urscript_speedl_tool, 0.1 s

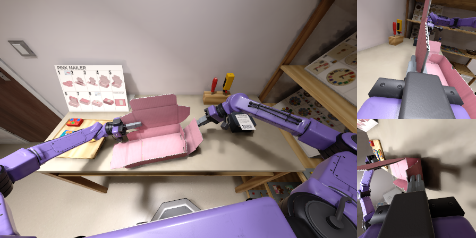R 105 496 385, -71 71 1, 70 70 14, 4. L -204 487 381, 98 -4 21, 21 1 -98, 7. Base. Camera 616, 0 77 64, 100 0 0

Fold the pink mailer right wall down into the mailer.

speedl(in_tool([-0.002, -0.054, 0.019, 0.00, 0.00, 0.00]), a=5) # right
rq_move(236) # right
speedl(in_tool([0.003, 0.004, -0.005, 0.01, -0.02, 0.01]), a=5) # left
rq_move(254) # left
set_base([0.000, 0.000, 0.00])
